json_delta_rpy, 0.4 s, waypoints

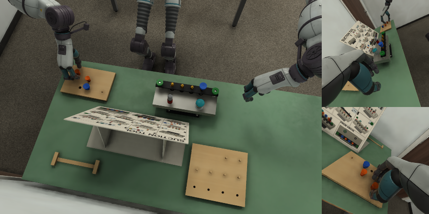R 602 -252 850, 1 0 -100, 100 0 1, 36, tips 22 30 153, 34 86 155, 9 87 154. L 631 543 955, 0 0 -100, -42 91 0, 29, tips 21 -33 153, 33 -82 155, 9 -83 154. Base. Camera 1054 271 1772, -35 -10 -93, -19 98 -3

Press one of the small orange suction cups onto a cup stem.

{"right": {"position": {"x": -0.1, "y": -0.1, "z": -3.3}, "rotation": {"roll": 0.1, "pitch": 0.0, "yaw": 0.0}, "grip": 0.30, "thumb": {"thumb_x": 0.0, "thumb_y": 1.6, "thumb_z": 0.0}, "index": {"index_x": -0.5, "index_y": -2.5, "index_z": -0.5}, "middle": {"middle_x": 0.0, "middle_y": -1.5, "middle_z": 0.0}}, "left": {"position": {"x": -0.4, "y": -0.3, "z": 0.5}, "thumb": {"thumb_x": 0.2, "thumb_y": -0.1, "thumb_z": 0.0}, "middle": {"middle_x": 0.0, "middle_y": -0.1, "middle_z": 0.0}}, "base": {"forward": 0.0, "left": 0.1, "turn_left": 0.0}}
